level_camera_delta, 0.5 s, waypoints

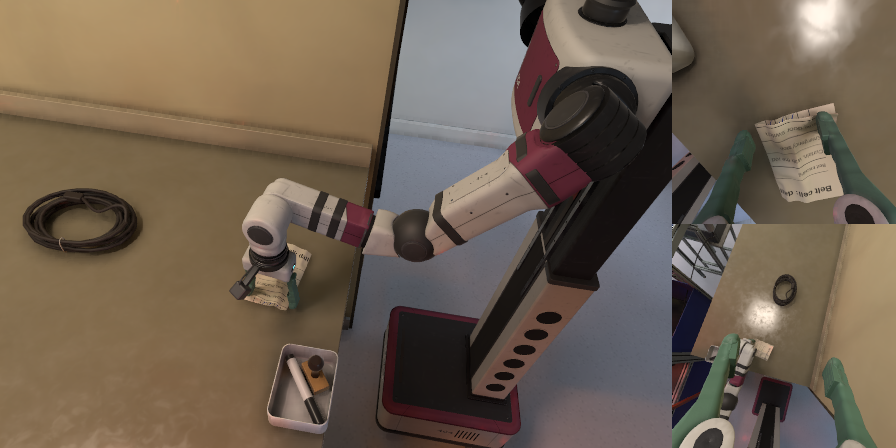R -57 174 705, -51 86 -2, 12 9 99, 100. L -81 782 507, -1 100 1, -96 -1 28, 76. Camera 812, 4 75 66, 100 -6 0

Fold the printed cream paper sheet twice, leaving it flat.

R500500500 L500519497500499500495
